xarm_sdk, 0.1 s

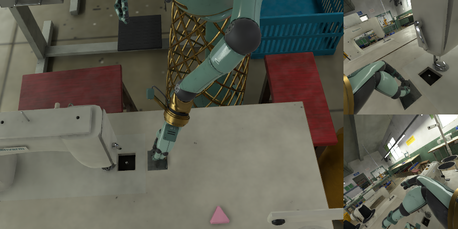R 342 115 397, 33 93 -18, 94 -33 1, 81, tips 13 -10 103, 18 89 104, 3 89 105. L 478 226 48, 25 -31 -92, -78 -63 0, 8, tips 13 -24 104, 13 -52 105, 5 -38 53. Camera 726 590 983, -33 -38 -86, -68 73 -6
right.set_servo_cartesian([341.7, 114.6, 396.7, 176.7, -79.7, 74.1])
right.set_gripper_position(850)
right.move_thumb(12.6, -10.2, 103.3)
right.move_index(17.8, 89.0, 104.3)
right.move_middle(3.4, 89.5, 105.3)
left.set_servo_cartesian([477.9, 226.0, 47.6, 180.0, -23.7, -50.8])
left.set_gripper_position(82)
left.move_thumb(13.3, -24.3, 104.4)
left.move_index(13.1, -51.9, 105.2)
left.move_middle(5.5, -37.5, 53.0)

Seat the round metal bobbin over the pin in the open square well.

right.set_servo_cartesian([341.6, 114.7, 396.7, 176.5, -79.8, 74.3])
left.set_servo_cartesian([498.0, 208.6, 41.0, 179.9, -23.7, -56.8])
left.set_gripper_position(3)
left.move_thumb(14.2, -36.8, 100.6)
left.move_index(15.0, -39.9, 101.1)
left.move_middle(5.4, -37.5, 52.9)
